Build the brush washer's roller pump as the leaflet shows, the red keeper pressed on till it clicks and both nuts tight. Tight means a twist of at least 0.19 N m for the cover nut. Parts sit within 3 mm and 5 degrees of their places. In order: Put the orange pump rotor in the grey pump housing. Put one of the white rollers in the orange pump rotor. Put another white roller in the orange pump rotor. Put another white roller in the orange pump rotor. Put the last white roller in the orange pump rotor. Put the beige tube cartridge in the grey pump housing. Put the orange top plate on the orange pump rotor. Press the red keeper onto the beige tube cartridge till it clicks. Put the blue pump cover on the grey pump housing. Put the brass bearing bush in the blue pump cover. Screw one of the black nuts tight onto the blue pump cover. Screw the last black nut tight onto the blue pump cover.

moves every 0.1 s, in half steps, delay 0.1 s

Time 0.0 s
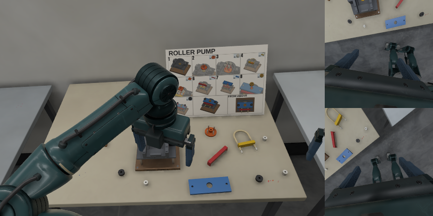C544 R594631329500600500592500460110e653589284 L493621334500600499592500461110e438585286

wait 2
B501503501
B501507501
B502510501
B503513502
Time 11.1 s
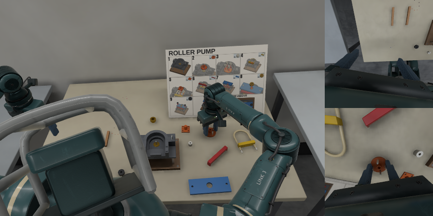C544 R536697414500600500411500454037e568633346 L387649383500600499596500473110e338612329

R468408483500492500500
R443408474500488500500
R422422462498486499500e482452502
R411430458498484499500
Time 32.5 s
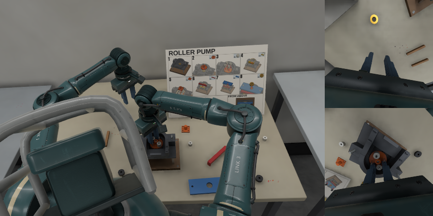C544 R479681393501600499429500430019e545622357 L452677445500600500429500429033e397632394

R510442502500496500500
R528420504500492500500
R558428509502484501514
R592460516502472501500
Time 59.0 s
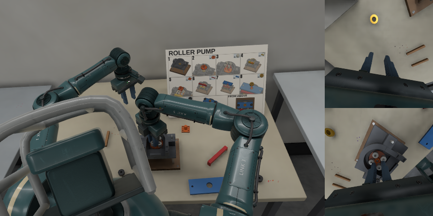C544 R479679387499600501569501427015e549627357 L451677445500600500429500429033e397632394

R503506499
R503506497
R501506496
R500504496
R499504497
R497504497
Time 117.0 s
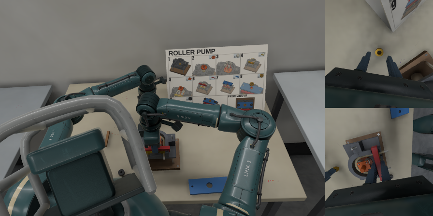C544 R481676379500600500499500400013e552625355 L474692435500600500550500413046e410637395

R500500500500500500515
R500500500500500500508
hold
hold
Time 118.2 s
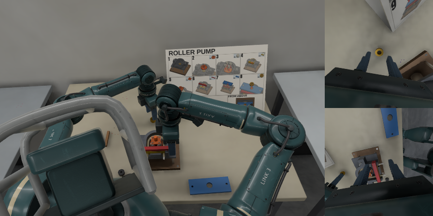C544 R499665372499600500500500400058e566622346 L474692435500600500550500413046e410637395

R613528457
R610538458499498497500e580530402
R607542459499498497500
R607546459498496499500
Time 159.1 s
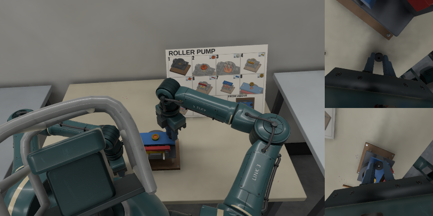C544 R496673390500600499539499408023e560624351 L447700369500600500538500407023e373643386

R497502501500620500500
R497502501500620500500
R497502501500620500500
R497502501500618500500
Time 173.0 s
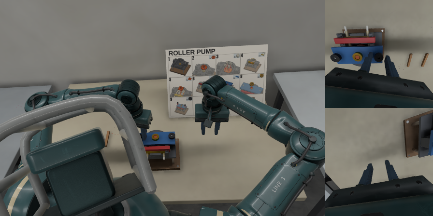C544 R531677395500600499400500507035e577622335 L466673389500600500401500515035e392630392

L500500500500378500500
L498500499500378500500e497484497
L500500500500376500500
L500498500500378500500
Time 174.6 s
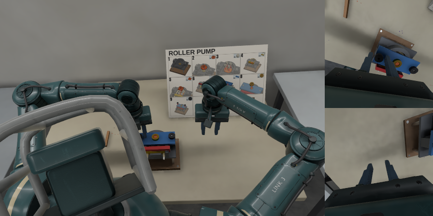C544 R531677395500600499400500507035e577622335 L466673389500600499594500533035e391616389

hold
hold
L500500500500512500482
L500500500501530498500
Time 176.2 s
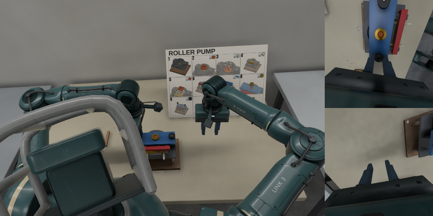C544 R531677395500600500400500507035e577622335 L466673389501600499474499404023e391625391

L499500502502618501500
L499500502502622501500e501510503
L499500502503620499500
L499500502501620498500
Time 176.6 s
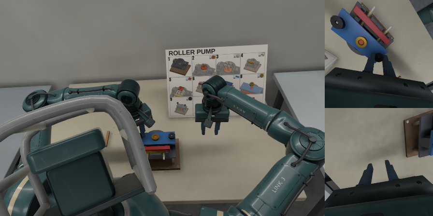C544 R531677395500600500400500507035e577622335 L466673389500600499409500459023e391628392

L499500502501622498500e497512501
L499500502501620498500
L499500502503620499500
L499500502501620498500e502506501
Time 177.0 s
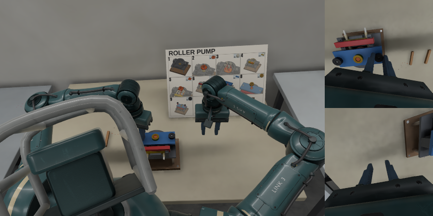C544 R531677395500600500400500507035e577623335 L466673389500600499416501554023e392632393

L499500502501620498500
L499500502501612498500
L499500502500570500500
L499500502500520500514
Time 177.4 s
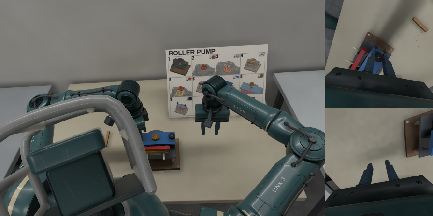C544 R531677395500600500400500507035e577622335 L466673389500600499475501597023e392633393

L499500502500454500512
L499500502500404500500e494488498
L500500500500384500500
L501500498500380500500
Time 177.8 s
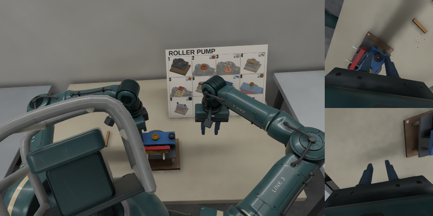C544 R531677395500600500400500507035e577623335 L466673389500600499444501583035e392632393

L501500498500380500500e499484497
L500500500500378500500
L500500500500378500500
L500500500500378500500
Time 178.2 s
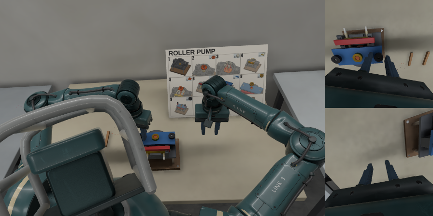C544 R531677395500600500400500507035e577623335 L466673389500600499402501519035e391630392

L500498500500378500500e499484497
L500500500500378500500
L500500500500378500500
L500500500498376499500e500482496
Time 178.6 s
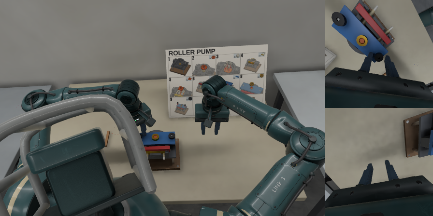C544 R531677395500600500400500507035e577622335 L466673389500600500423500436035e391627392

L500500500498378499500
L500500500500378500500
L500500500499378502500
L500500500498378499500e498480495
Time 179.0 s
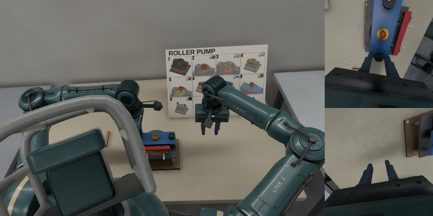C544 R531677395500600500400500507035e577622335 L466673389501600500503500400035e391624391

L500500500500378500500
L500498500500378500500
L502500501500380500500
L500500500498380499500e498480493
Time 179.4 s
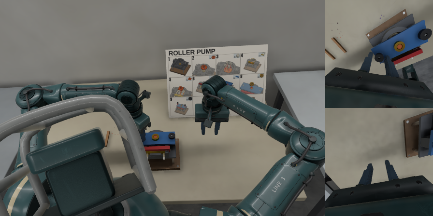C544 R531677395500600500400500507035e577622335 L466673389500600500580500440035e391621390

L500500500498378499500
L500498500500386500500
L500500500500426500500
hold
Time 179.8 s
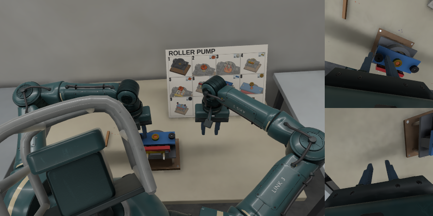C544 R531677395500600500400500507035e577623335 L466673389500600499597500523035e390617389

L500500500500496500500
hold
L500500500500502500482
L500500500500512500500
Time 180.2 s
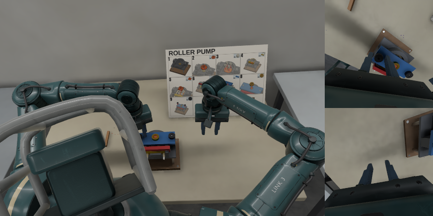C544 R531677395500600500400500507035e577623335 L466673389500600499594500534034e390617389

L500500500500528500500
L500500500500564500500e499506502
L500500500500598500500
L500500500500616500500
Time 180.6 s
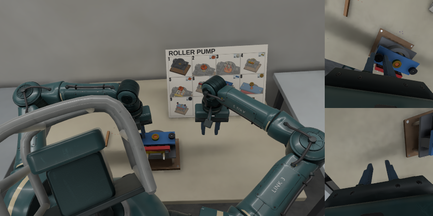C544 R531677395500600500400500507035e577623335 L466673389500600499599500511024e390617389

L500500500500620500500e502516505
L498500499500620500500
L498500499501618498500
L498500499500618500500e499514504
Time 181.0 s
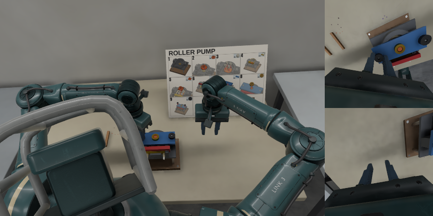C544 R531677395500600500400500507035e577623335 L466673389500600499573499431024e391621390

L498500499500618500500
L497500501500620500500
L497500501500620500500e501512503
L497500501500620500500
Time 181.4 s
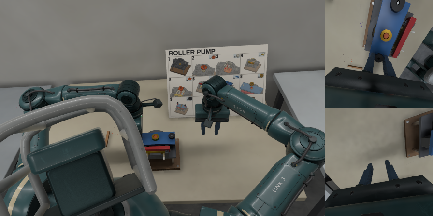C544 R531677395500600500400500507035e577622335 L466673389501600499495499400024e391625391

L497500501500620500500
L497500501502618501500
L497500503502620501500e499510502
L497500503502618501500
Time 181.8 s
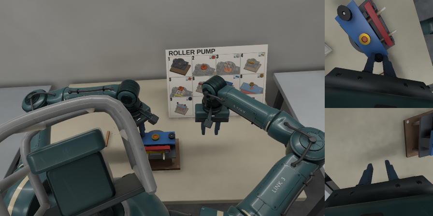C544 R531677395500600500400500507035e577622335 L466673389500600499419500441024e391628392

L499500504501618498500
L499500504501618498500e497510501
L499500504503618499500
L499500504503620499500
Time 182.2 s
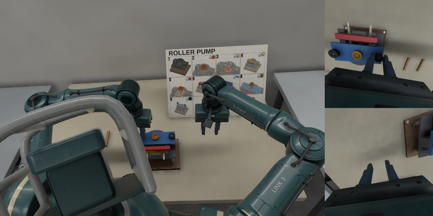C544 R531677395500600500400500507035e577622335 L466673389500600499406501534024e392631393

L499500502501620498500
L499500502500620500500e504508501
L499500502500612500500
L499500502501570498500
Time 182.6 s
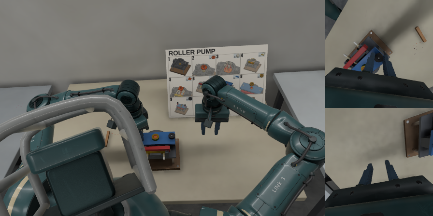C544 R531677395500600500400500507035e577622335 L466673389500600499466501594024e392633393

L499500502501516498514
L499500502500454500512
L500500500500406500500e501486498
L503500499500384500500
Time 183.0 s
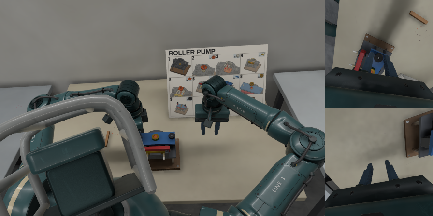C544 R531677395500600500400500507035e577622335 L466673389500600499463501593036e392633393

L500500500500378500500
L500500500500376500500e499484497
L500500500500378500500
L500498500500380500500
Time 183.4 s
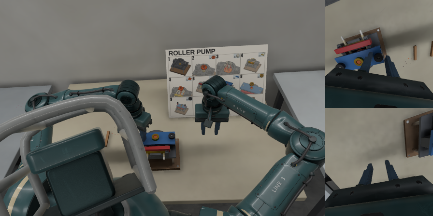C544 R531677395500600499400500507035e577622335 L466673389500600500404501529036e391630392

L500500500498380499500
L500500500498378499500e497484497
L500500500499378502500
L500500500499378502500
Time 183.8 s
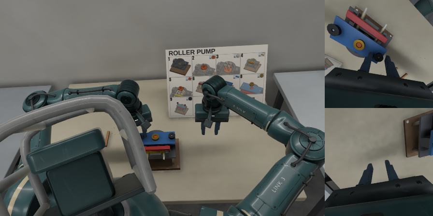C544 R531677395500600500400500507035e577622335 L466673389501600499411500454036e391628392

L500500500500378500500
L500500500500378500500e495484496
L500500500500378500500
L500500500500378500500
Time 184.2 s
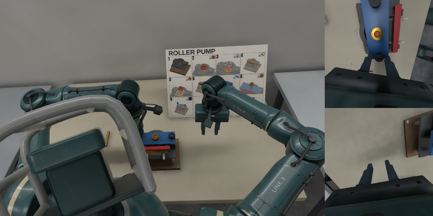C544 R531677395500600500400500507035e577622335 L466673389500600499481499402036e391625391

L500500500498378499500e498482495
L500500500498380499500
L500498500500380500500
L500500500500378500500
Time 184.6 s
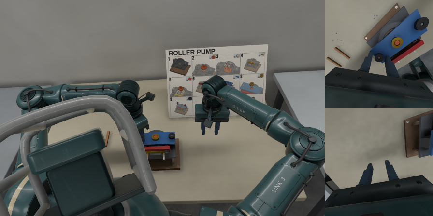C544 R531677395500600500400500507035e577623335 L466673389500600499573499431036e390621390

L500500500500376500500e500478494
L500500500500376500500
L500498500500386500500
L500500500498430499500
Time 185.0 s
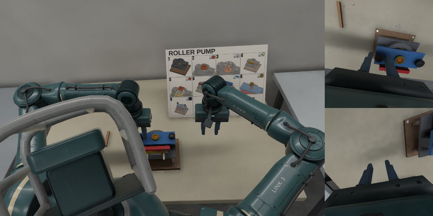C544 R531677395500600500400500507035e577623335 L466673389500600500600500504036e390618389

L500500500498474499500
hold
hold
L500500500500512500481
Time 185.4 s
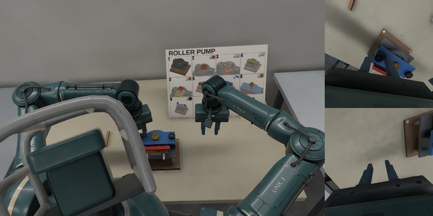C544 R531677395500600500400500507035e577623335 L466673389501600499594500535036e390617389

L500500500500530500500
L500502500500566500500e501506503
L500502500502598501500
L500502500502614501500
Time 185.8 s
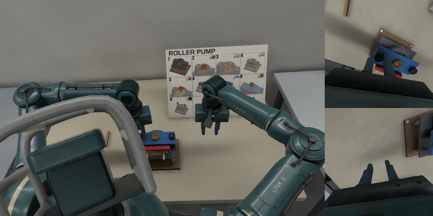C544 R531677395500600500400500507035e577622335 L466673389501600499599500511024e390618389

L500502500500618500500e500516504
L500502500500620500500
L497502501500622500500
L497502501500620500500e500518504
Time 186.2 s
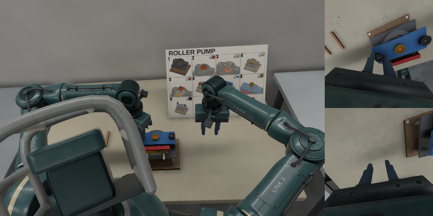C544 R531677395500600500400500507035e577623335 L466673389500600499574499432024e391621390

L497502501500618500500
L497502501500620500500
L497502501500620500500e501512503
L497502501500620500500
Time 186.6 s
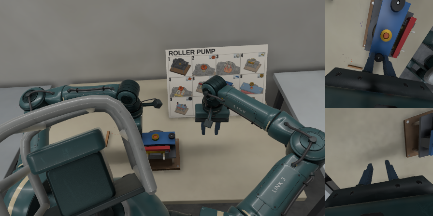C544 R532677395500600500400500507035e577622335 L466673389501600499484499401024e391626392

L497502501500620500500
L497502503500618500500e501514503
L499502504502620501500
L499502504502620501500
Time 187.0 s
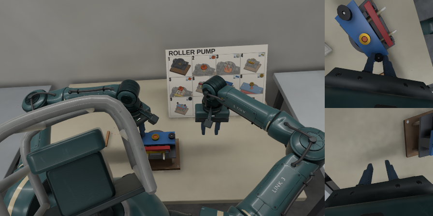C544 R531677395500600500400500507035e577622335 L466673389500600499420500441024e391628392

L499502504501618498500e497512501
L499502504501620498500
L499502504501620498500
L499502504503620499500e504510501
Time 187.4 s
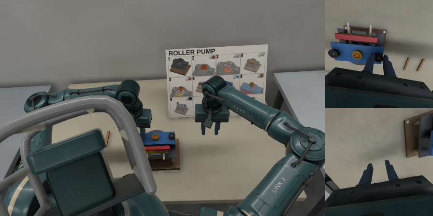C544 R531677395500600500400500507035e577623335 L466673389500600499406501535024e392632393

L499502504503618499500
L499502502501618498500
L499502502500612500500e502508501
L499502502500572500500
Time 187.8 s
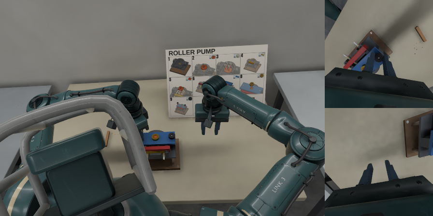C544 R531677395500600500400500507035e577623335 L466673389500600499467501594024e392634393

L499502502500516500515
L499502502500454500511
L499502502500406500500
L500498500500382500500e494486498
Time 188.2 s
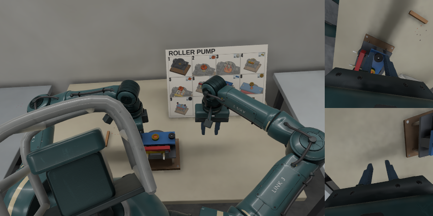C544 R531677395500600499400500507035e577623335 L466674389500600499464501593035e392633393

L500498500500378500500
L502500501500378500500
L502500501500378500500e501486498
L500500500500380500500
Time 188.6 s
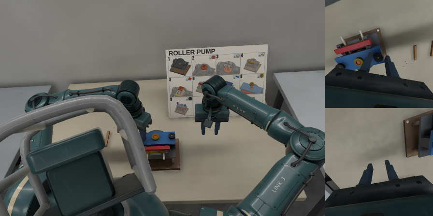C544 R531677395500600500400500507035e577622335 L466674389500600499408501540035e392631393

L500500500500378500500
L500500500500376500500e499486497
L500498500499378502500
L501500498500378500500
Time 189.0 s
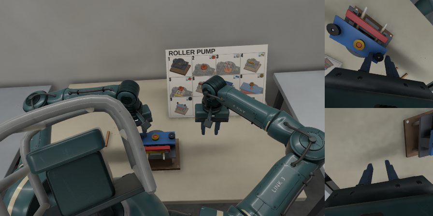C544 R531677395500600499400500507035e577622335 L466673389500600500417500444035e391628392

L500500500500380500500e497484497
L500500500500378500500
L500500500498378499500
L500500500498378499500e500484496
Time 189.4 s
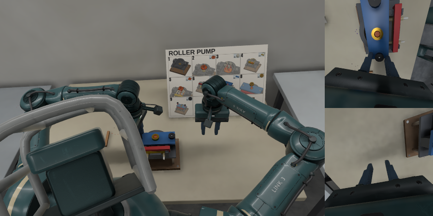C544 R531677395500600500400500507035e577622335 L466673389500600500480500402035e391625391

L500500500500378500500
L500500500500378500500
L500500500500380500500e500482496
L500500500500378500500
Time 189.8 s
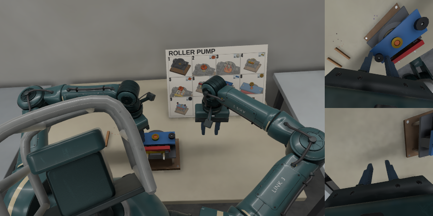C544 R531677395500600500400500507035e577623335 L466673389500600499565499424035e391622391

L500498500500380500500
L500500500498378499500e500482494
L500500500498386499500
L500500500500428500500
